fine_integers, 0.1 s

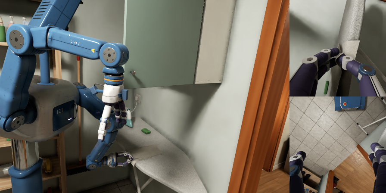R 546 -225 1329, 0 0 -100, 0 100 0, 126, tips 0 -75 146, 12 74 147, -12 74 147. L 444 270 895, 84 54 -2, 8 -15 -99, 0, tips 0 7 146, 12 -5 148, -12 -6 147. Camera 800 -769 1601, -26 93 -26, 96 29 7
54594,-22463,132924,-1,-31386,5,12610,0,-7488,14559,1151,7362,14675,-1152,7362,14674,44362,26986,89486,-15245,6710,-9000,0,0,662,14648,1152,-485,14752,-1151,-641,14732

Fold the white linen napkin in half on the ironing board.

54584,-22480,132930,-1,-31401,0,12610,0,-7487,14559,1152,7360,14675,-1152,7360,14675,43954,26990,89427,-15532,6221,-9420,0,0,-194,14276,1151,333,14443,-1152,-26,14441
